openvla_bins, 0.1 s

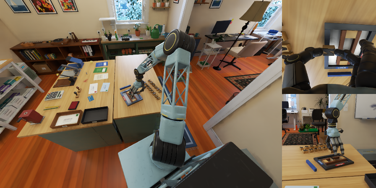R -28 -18 1083, -5 70 72, -87 32 -38, 32, tips 0 -29 158, 30 100 173, 0 26 160, -30 100 174. Camera 846, 0 -68 -74

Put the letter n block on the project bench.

144 133 124 128 128 128 28 128 128 128 128 128 128 128 128 128 128 128 128
